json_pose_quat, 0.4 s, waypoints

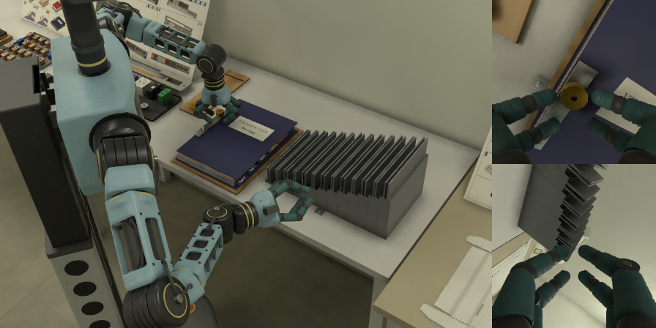R 443 -181 170, 96 23 -14, -5 65 76, 9, tips 19 -13 131, 19 13 131, -19 13 131, -19 -13 131. L 354 319 46, 1 0 -100, 93 -38 1, 33, tips 19 25 109, 19 -25 109, -19 -23 109, -19 23 109. Base. Camera 106 -1152 1211, 16 72 -67, 96 -27 -7
{"right": {"position": [0.443, -0.181, 0.170], "rotation": [0.557, 0.237, 0.716, 0.347], "gripper": 0.009, "thumb": [0.019, -0.013, 0.131], "index": [0.019, 0.013, 0.131], "middle": [-0.019, 0.013, 0.131], "ring": [-0.019, -0.013, 0.131]}, "left": {"position": [0.354, 0.319, 0.046], "rotation": [0.002, 0.830, 0.557, 0.002], "gripper": 0.033, "thumb": [0.019, 0.025, 0.109], "index": [0.019, -0.025, 0.109], "middle": [-0.019, -0.023, 0.109], "ring": [-0.019, 0.023, 0.109]}, "base": [0.000, 0.000, 0.000]}

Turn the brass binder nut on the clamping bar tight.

{"right": {"position": [0.442, -0.181, 0.170], "thumb": [0.019, -0.012, 0.131], "index": [0.019, 0.012, 0.131], "ring": [-0.019, -0.012, 0.131]}, "left": {"position": [0.364, 0.320, 0.048], "rotation": [0.002, 0.657, 0.754, 0.002], "gripper": 0.032, "thumb": [0.019, 0.024, 0.109], "index": [0.019, -0.024, 0.109], "middle": [-0.019, -0.023, 0.108], "ring": [-0.019, 0.024, 0.109]}}
